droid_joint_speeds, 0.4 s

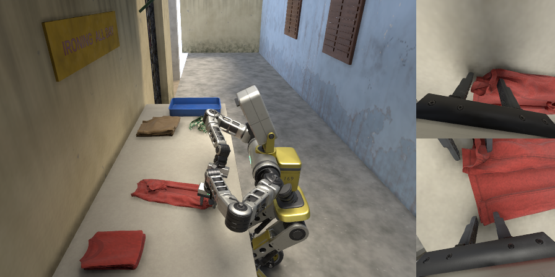R joints 111 21 -100 132 -94 67 31, 293 8 18, 21 23 -95, 97 -16 17, 35. L joints 109 60 -102 137 -83 71 155, 321 147 19, 11 -24 -96, 97 -17 15, 54. Torso joints 232. Base. Camera 286 1227 923, 3 -89 -45, -100 -3 -1

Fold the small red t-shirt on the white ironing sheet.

[-0.01, 0.02, 0.00, -0.01, 0.00, -0.01, -0.03, 0.75, -0.01, -0.03, 0.00, -0.05, 0.01, 0.00, -0.02, 0.64, -0.001, 0.000, 0.000, 0.000]
